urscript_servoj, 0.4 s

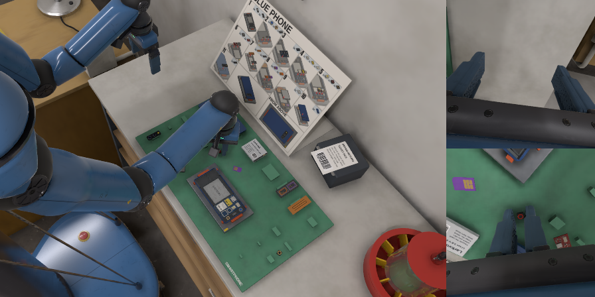R joints -11 19 74 0 -93 -36, 545 -122 22, 0 0 -100, -73 68 0, 16. L joints 0 16 99 0 -114 0, 520 215 132, 1 0 -100, 0 100 0, 94. Torso joints 780. Base. Camera 125 -563 1069, 35 36 -86, 78 -63 6
servoj([-0.1994, 0.3385, 1.2882, -0.0015, -1.6276, -0.6258]) # right
rq_move(212) # right
servoj([-0.0015, 0.2726, 1.7335, -0.0026, -1.9926, -0.0002]) # left
rq_move(0) # left
set_torso([0.780])
set_base([0.000, 0.000, 0.0000])

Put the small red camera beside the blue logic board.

servoj([-0.1983, 0.3370, 1.2914, -0.0014, -1.6298, -0.6266]) # right
rq_move(228) # right
set_base([0.000, 0.000, 0.0001])
